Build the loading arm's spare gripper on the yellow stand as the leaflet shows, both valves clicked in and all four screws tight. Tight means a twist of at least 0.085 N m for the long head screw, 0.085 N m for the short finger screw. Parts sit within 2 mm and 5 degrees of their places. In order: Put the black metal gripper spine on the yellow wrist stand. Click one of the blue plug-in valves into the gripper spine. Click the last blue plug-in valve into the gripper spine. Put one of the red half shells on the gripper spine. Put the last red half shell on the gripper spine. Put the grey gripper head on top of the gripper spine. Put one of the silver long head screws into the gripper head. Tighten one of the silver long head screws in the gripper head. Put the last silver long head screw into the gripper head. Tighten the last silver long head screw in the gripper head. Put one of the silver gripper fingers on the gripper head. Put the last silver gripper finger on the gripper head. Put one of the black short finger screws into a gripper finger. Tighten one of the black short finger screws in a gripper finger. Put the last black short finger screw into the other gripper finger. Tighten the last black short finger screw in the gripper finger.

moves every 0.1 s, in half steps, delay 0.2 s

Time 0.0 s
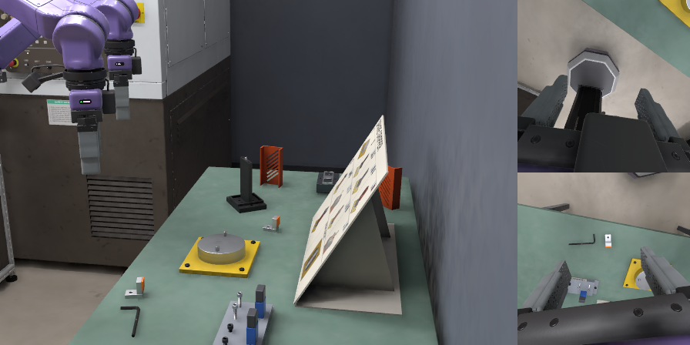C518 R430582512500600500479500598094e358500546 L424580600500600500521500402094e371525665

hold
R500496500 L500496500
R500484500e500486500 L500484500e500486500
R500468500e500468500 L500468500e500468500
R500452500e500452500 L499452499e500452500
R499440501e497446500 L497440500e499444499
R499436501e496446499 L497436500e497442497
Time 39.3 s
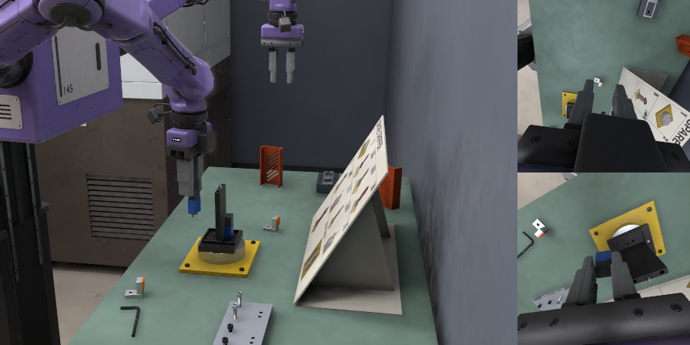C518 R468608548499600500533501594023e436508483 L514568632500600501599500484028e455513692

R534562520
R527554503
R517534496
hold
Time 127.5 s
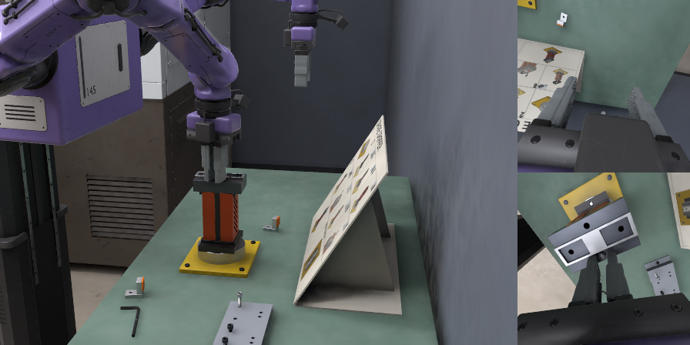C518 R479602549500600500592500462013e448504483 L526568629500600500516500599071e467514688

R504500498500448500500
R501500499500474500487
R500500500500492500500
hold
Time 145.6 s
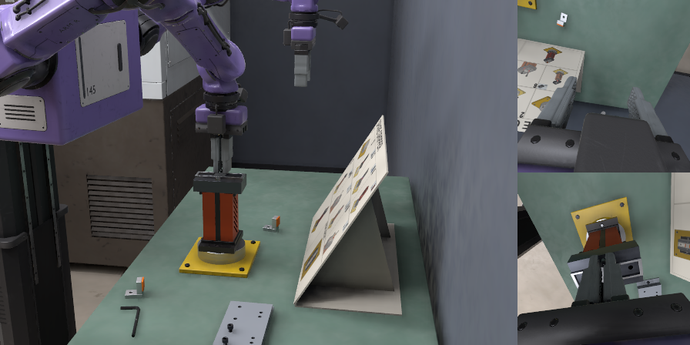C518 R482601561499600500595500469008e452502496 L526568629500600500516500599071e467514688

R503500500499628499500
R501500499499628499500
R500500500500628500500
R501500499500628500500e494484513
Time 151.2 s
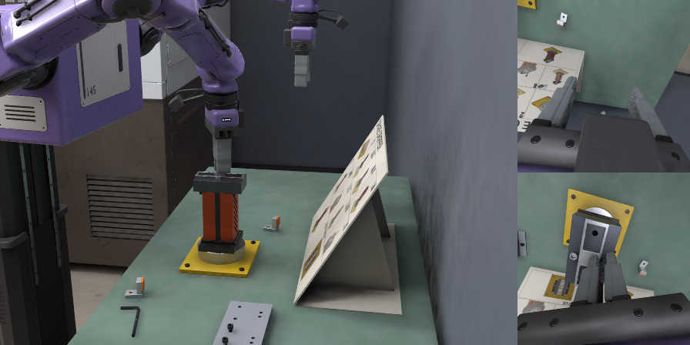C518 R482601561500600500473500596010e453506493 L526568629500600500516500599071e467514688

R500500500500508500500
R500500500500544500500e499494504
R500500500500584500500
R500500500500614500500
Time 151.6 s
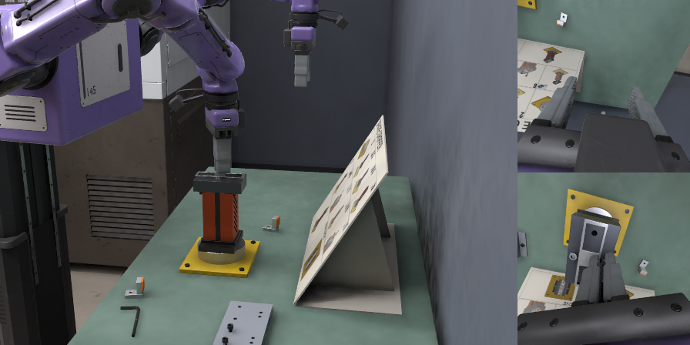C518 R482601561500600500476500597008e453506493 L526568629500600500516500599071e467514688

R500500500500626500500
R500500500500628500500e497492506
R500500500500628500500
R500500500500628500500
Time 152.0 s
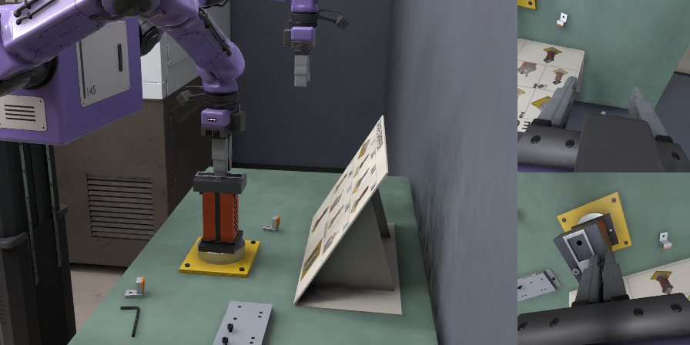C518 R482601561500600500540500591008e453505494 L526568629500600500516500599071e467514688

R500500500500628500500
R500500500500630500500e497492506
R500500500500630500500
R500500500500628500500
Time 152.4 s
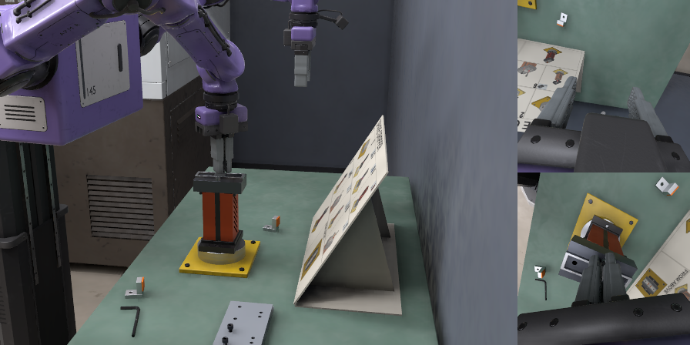C518 R482601561500600500593500537008e453504494 L526568629500600500516500599071e467514688

R500500500500628500500
R500500500500628500500e496490507
R500500500500628500500
R500500500500628500500
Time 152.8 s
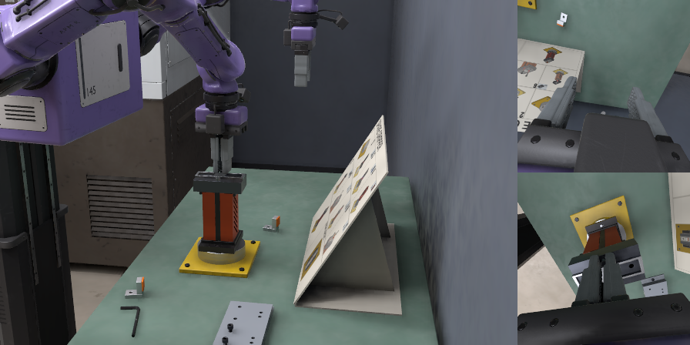C518 R482601561500600500592500461008e453503495 L526568629500600500516500599071e467514688

R500500500500628500500
R500500500500628500500e495486512
R500500500500628500500
R499500499500630500500
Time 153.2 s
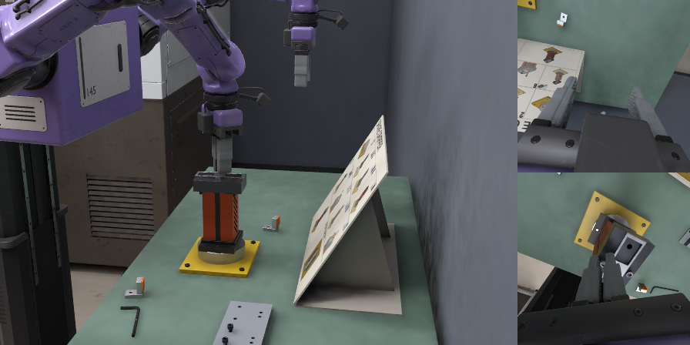C518 R482601561500600500539500408008e452501496 L526568629500600500516500599071e467514688

R499500499500628500500
R499500499499628501500
R500500500499628501500e494484519
R500500500499630501500
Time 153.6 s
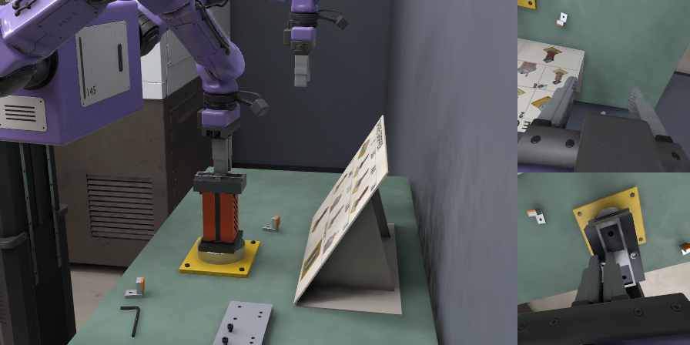C518 R482601561500600501463501407008e451499498 L526568629500600500516500599071e467514688

R499500501500630500500
R499500501500628500500
R500500500500620500500e491480522
R500500500500584500500
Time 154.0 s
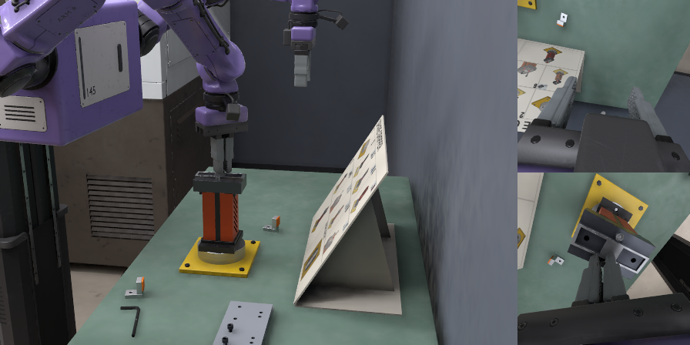C518 R482601561500600500408500460008e450497501 L526568629500600500516500599071e467514688

R500500500500544500508
hold
hold
R500500500
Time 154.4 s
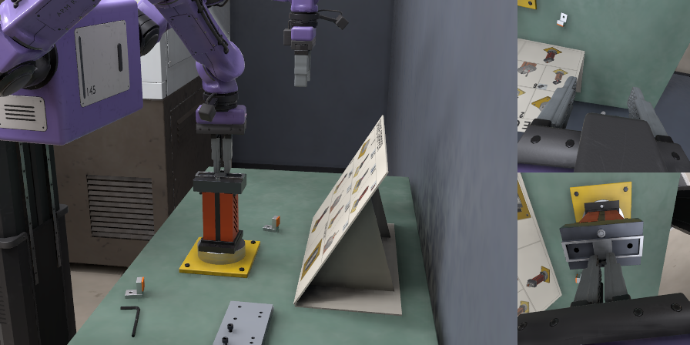C518 R482601561500600500400500506016e449494504 L526568629500600500516500599071e467514688

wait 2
R500498500500454500500
R500498500500410500500
R500498500500376500500
R500498500500368500500
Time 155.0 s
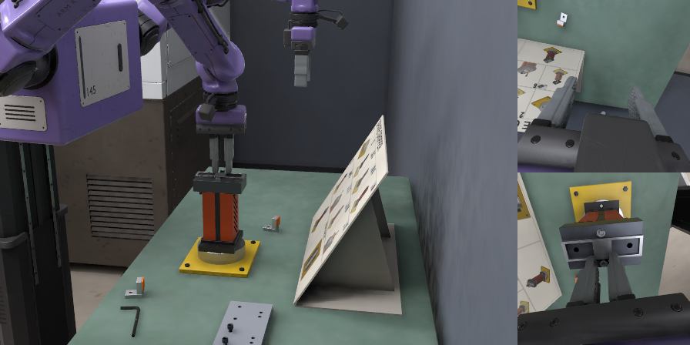C518 R482601561500600500400500501016e449494504 L526568629500600500516500599071e467514688

R500498500500366500500e506514484
R500500500500366500500
R500500500500366500500
R500500500500366500500
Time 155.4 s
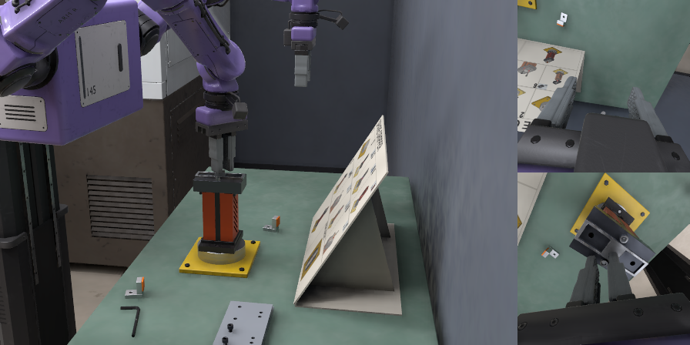C518 R482601561500600500427500431016e450498500 L526568629500600500516500599071e467514688

R500500500500366500500
R500500500501366499500e502508491
R500500500501366499500
R499500499500366500500
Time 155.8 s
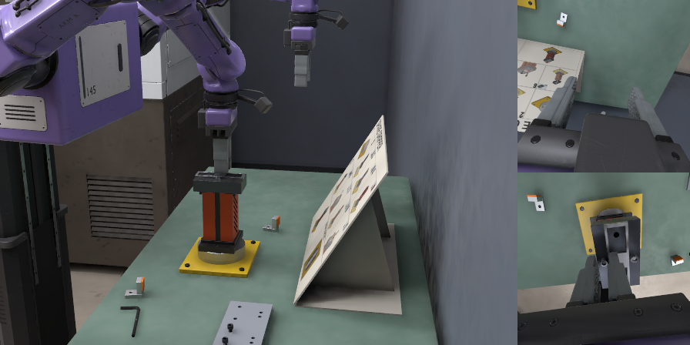C518 R482601561500600500500500400016e452500498 L526568629500600500516500599071e467514688

R499500499500366500500
R500500500500366500500
R500500500500366500500e503506494
R500500500500366500500
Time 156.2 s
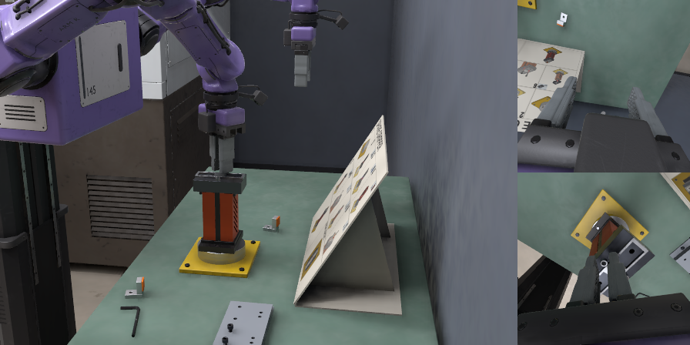C518 R482601561500600500572500431016e452502496 L526568629500600500516500599071e467514688

R500500500500366500500
R499500501500366500500
R500500500500366500500
R499500499500366500500e500504497
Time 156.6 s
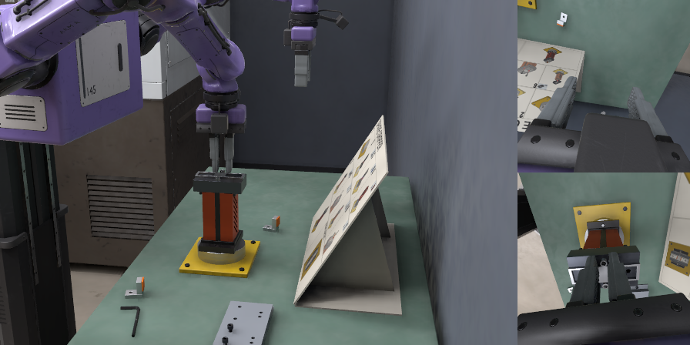C518 R482601561500600500600500505016e453503495 L526568629500600500516500599071e467514688

R499500499500364500500
R500500500500364500500
R500500500500366500500
R500500500500366500500
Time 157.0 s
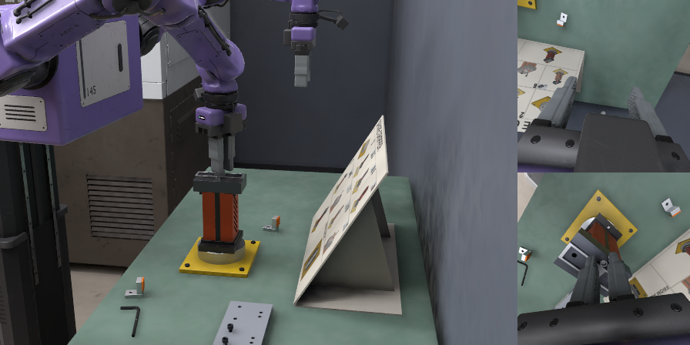C518 R482601561500600500565500576016e453504494 L526568629500600500516500599071e467514688

R500502500500366500500e501502499
R500502500500372500500
R500502500500410500500
hold
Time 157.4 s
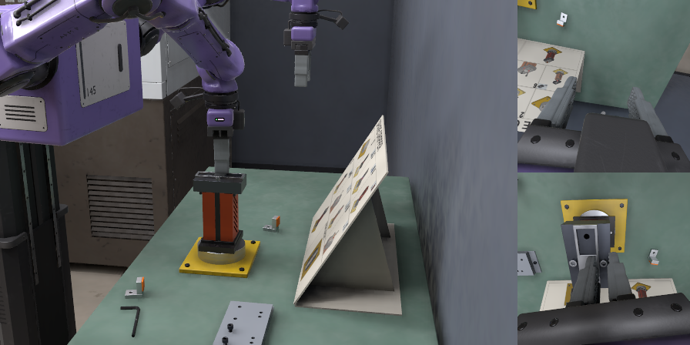C518 R482601561500600500489500599016e453506493 L526568629500600500516500599071e467514688

hold
hold
hold
R500500500500500500497
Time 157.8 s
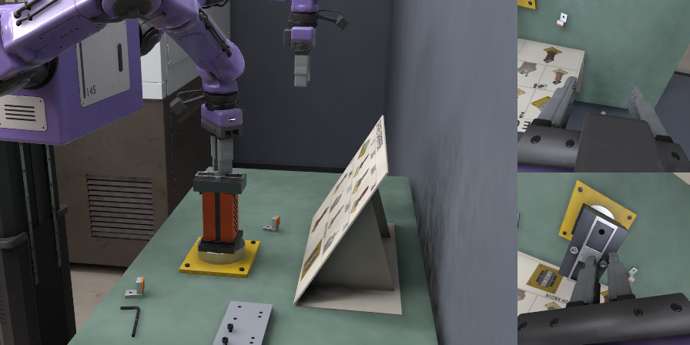C518 R482601561500600501452500588016e453506493 L526568629500600500516500599071e467514688

hold
R499500499500500500497
hold
R500500500500500500497
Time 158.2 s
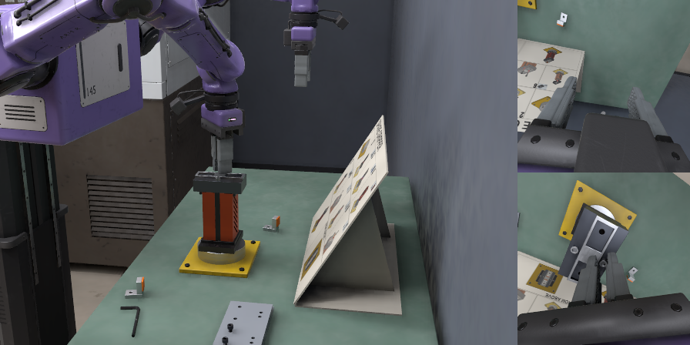C518 R482601561500600500452500588010e453506493 L526568629500600500516500599071e467514688

R500500500
hold
hold
R500500500500524500500
R500500500500566500500
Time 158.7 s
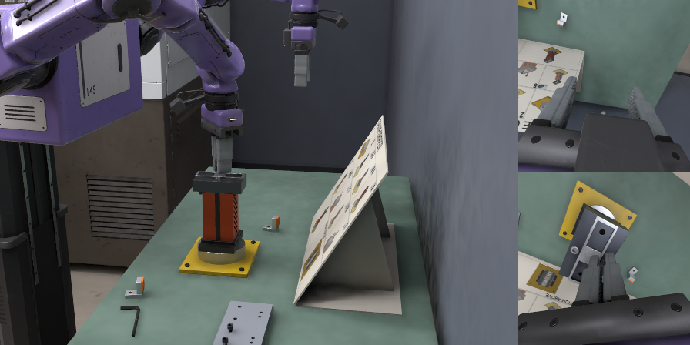C518 R482601561500600500452500588008e453506493 L526568629500600500516500599071e467514688

R500500500500602500500
R500500500500622500500e499494507
R500500500500628500500
R500500500500630500500
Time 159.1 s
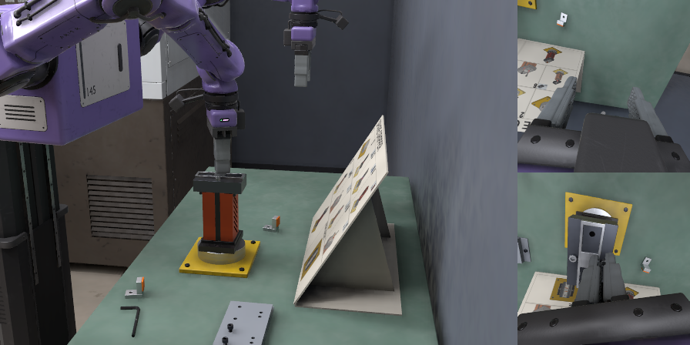C518 R482601561500600500490500599008e453506493 L526568629500600500516500599071e467514688

R500500500500630500500
R500500500500630500500
R500500500500630500500e497492506
R500500500500630500500
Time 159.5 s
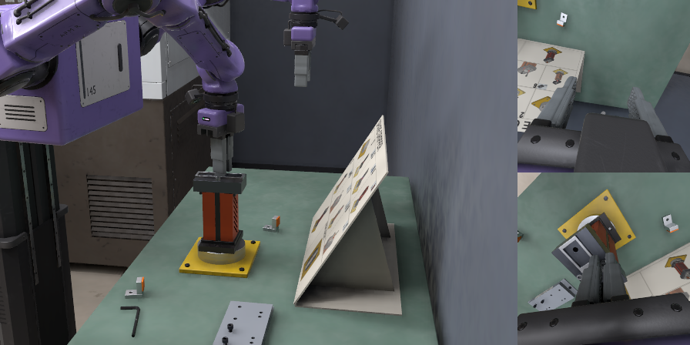C518 R482601561500600500563500578008e453505494 L526568629500600500516500599071e467514688

R500500500500630500500
R500500500500630500500
R500500500500630500500e497490506
R500500500500630500500
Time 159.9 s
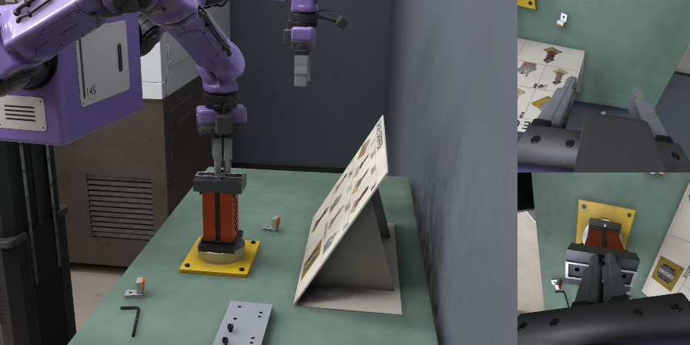C518 R482601561500600500599500510008e453504495 L526568629500600500516500599071e467514688

R500500500500630500500
R500500500500630500500
R500500500500630500500e495488509
R500500500500630500500
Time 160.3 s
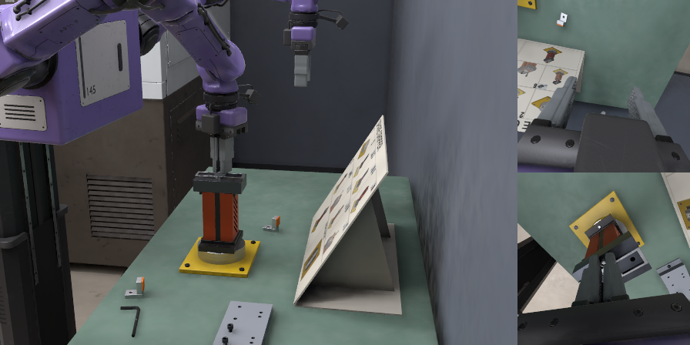C518 R482601561500600500578500437008e453503496 L526568629500600500516500599071e467514688

R500500500500630500500
R500500500500630500500
R500500500500630500500e495486514
R500500500500628500500
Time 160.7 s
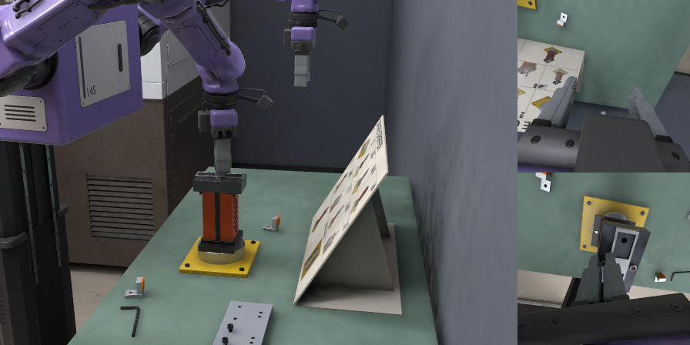C518 R482601561500600500510500401008e452501497 L526568629500600500516500599071e467514688

R499500501500628500500
R499500501499630501500
R499500501499630501500
R499500501500630500500e494484519
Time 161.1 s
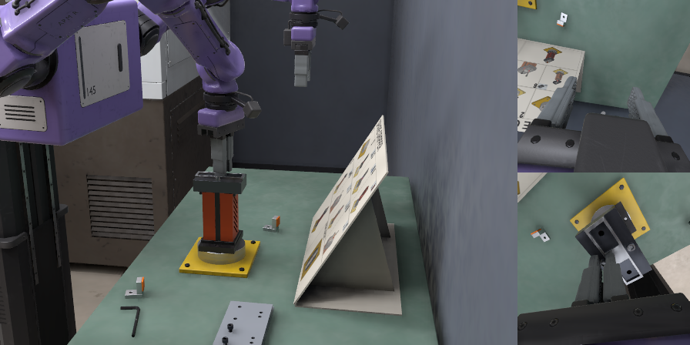C518 R482601561500600500437500422008e451499499 L526568629500600500516500599071e467514688

R499500501500606500500
R499500501500564500500
R499500501500526500508
hold
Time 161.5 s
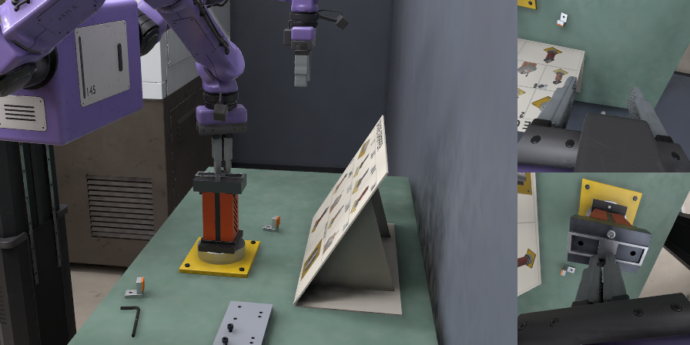C518 R482601561500600500402500482008e450496502 L526568629500600500516500599071e467514688

hold
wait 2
R501500499
hold
hold
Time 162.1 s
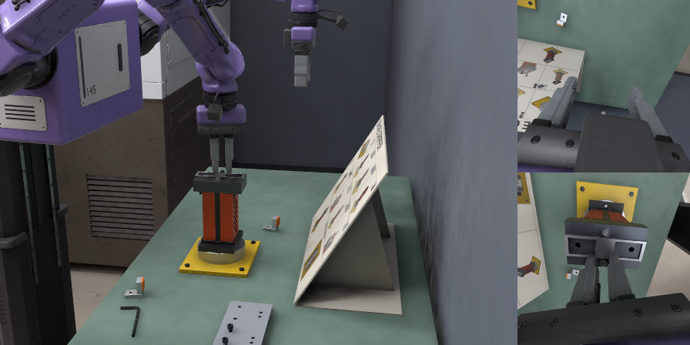C518 R482601561500600500401500488016e450496502 L526568629500600500516500599071e467514688

hold
R500500500500456500500
R500498500500410500500
R500498500500378500500
R500498500500368500500e505512486
R500498500500366500500
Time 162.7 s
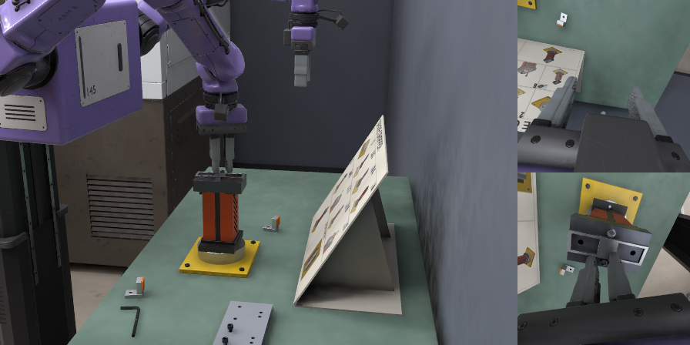C518 R482601561500600500406500467016e450497501 L526568629500600500516500599071e467514688

R500498500500366500500
R500500500500366500500
R499500499500366500500
R500500500500366500500e502508491
